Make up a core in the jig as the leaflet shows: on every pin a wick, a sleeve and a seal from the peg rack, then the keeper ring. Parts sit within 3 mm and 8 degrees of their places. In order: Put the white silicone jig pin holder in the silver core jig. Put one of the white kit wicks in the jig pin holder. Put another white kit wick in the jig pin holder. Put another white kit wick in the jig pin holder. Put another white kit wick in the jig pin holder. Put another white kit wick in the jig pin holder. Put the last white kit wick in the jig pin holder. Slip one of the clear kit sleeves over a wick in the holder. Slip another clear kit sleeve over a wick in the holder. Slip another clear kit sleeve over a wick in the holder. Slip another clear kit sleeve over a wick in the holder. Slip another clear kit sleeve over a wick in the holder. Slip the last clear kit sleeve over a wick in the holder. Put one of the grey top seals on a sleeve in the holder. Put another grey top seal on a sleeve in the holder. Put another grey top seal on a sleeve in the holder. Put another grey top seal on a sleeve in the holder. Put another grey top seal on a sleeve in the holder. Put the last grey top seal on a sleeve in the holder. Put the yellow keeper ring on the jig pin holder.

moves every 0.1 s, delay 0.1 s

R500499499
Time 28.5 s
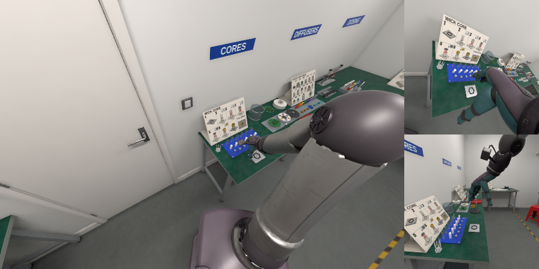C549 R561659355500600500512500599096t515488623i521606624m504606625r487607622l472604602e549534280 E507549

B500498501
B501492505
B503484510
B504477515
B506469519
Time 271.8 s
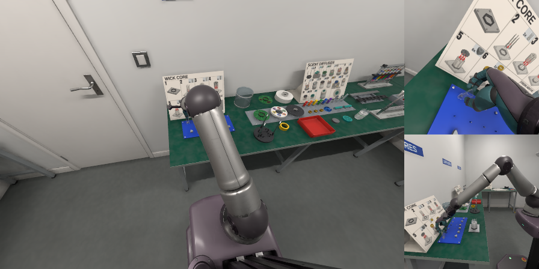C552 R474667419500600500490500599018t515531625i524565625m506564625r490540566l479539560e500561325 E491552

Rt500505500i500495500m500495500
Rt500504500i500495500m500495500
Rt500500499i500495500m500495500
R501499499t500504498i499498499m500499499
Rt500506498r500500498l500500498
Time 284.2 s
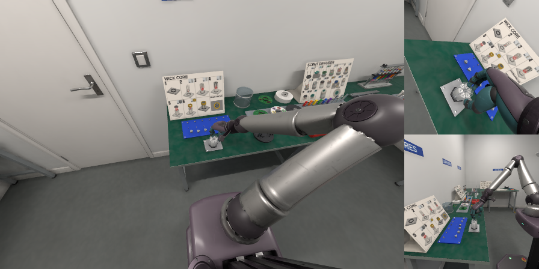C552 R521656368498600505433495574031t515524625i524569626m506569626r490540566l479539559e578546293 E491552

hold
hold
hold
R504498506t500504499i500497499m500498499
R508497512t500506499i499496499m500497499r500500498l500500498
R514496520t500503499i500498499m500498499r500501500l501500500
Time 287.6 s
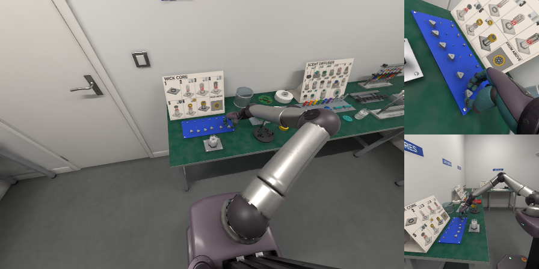C552 R547677409500600500432500574025t515527624i524567625m507567626r490540566l479539560e589577320 E491552

hold
Ri500496500m500494500
R500500498t500504500i500496500m500494500
Rt500499500i500495500m500494500
Rt500502499i500499500m499499499
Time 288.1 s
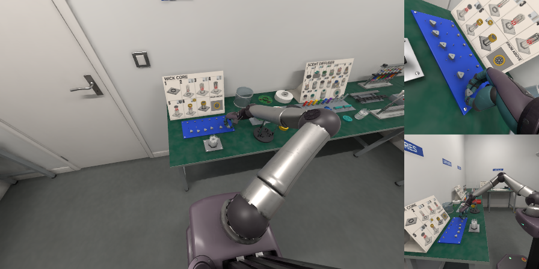C552 R547678408500600500432500574014t515531625i524562626m507558626r490540566l479539560e589577320 E491552

Rt501505498m499500498r500500498l500500498
Rt501508499i500499500m500499499r500500497
Rt501505499i499497499l500500497
Rt500503500r500500497
Ri499496499m500499500r500501498l500501498
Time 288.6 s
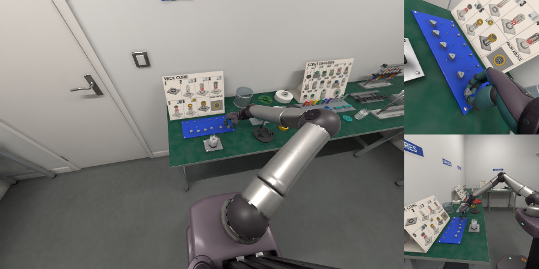C552 R547678408500600500432500574010t515534624i524562626m507556625r490540562l479539557e589577320 E491552

hold
Ri500497499
Rt500501500i500499500r500499500l500499500
Rt500499500i500502500m500501500r500499501l500499501
Rt500497500i500504500m500504500
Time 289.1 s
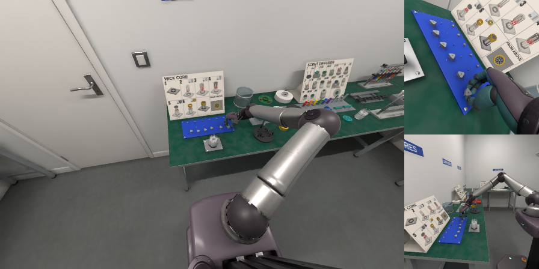C552 R547678408500600500432500574012t515533625i524562626m506556625r490540562l478539556e589577320 E491552

Rt500495500i500506500m500506500
Rt500494500i500505500m500510501r500500502l500500502
Ri500502500
Rr500500502
Rm500502500r500500502l501500502
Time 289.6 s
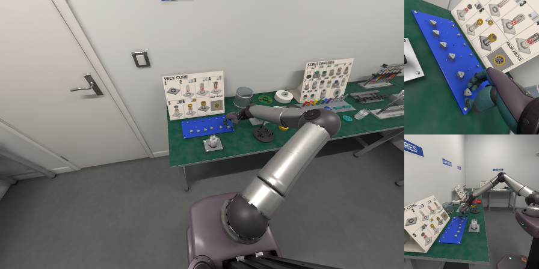C552 R547678408500600500432500574026t514526624i524568626m506567626r490540565l478539558e589577320 E491552

hold
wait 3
R499499498500504500500
R499499498500509500500
R498499497500516500500
R498499498500520500500
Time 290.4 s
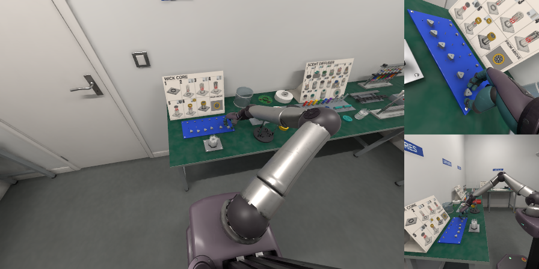C552 R547678408500600499438500579026t514526624i524568626m507567625r491540565l479539560e587575320 E491552

R499499497500519500500
R499499497500516500500
R500499498501512500500
R500499499501508499500
hold
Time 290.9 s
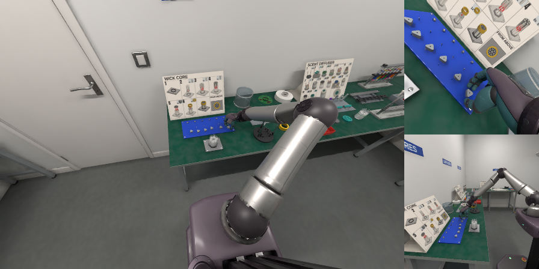C552 R547678407500600500456500590026t514526624i524568626m507567625r491540565l479539560e579567321 E491552

R499500499500502500500
hold
hold
R500499499
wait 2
R500499499500503500500
R500500498500507500500
